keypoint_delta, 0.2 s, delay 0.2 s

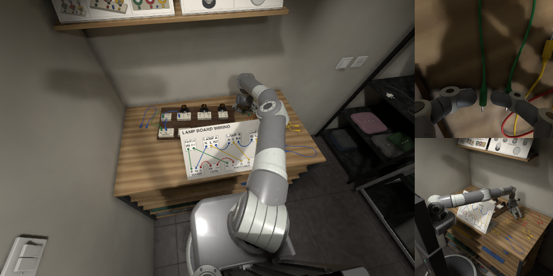R 263 868 833, 14 99 5, 95 -12 -30, 19, tips 0 -22 158, 30 124 158, 0 19 160, -30 124 158. Base. Head -9 55. Camera 876, 0 82 57, 100 0 0

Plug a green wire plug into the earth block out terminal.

R500502500508500498493502502t500505500i500501499m500496500r500501499 B500500500
